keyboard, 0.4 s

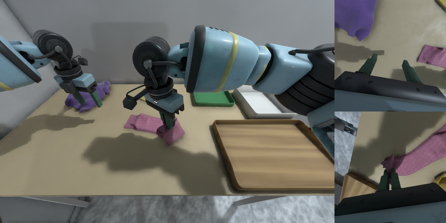R 3 294 228, 15 98 -9, -70 17 69, 7. L -316 302 347, 0 100 0, 98 0 -20, 70. Base. Head 2 46. Camera 406, 0 72 70, 100 0 0

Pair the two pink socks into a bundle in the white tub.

R> a8 f1 w8 q1
